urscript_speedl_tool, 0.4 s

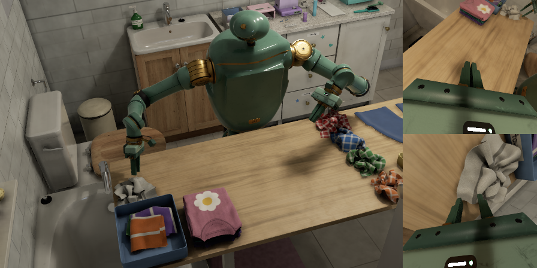R -363 1185 1288, -7 92 -39, -15 -39 -91, 34. L 379 1016 1359, -61 65 -46, -60 0 80, 3. Base. Camera 1243, -4 62 79, 100 7 0

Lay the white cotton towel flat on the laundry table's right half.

speedl(in_tool([-0.018, 0.003, 0.013, 0.54, 0.12, -0.41]), a=5) # right
rq_move(175) # right
speedl(in_tool([0.000, 0.000, 0.000, 0.00, 0.00, 0.00]), a=5) # left
rq_move(240) # left
set_base([0.000, 0.000, 0.000])
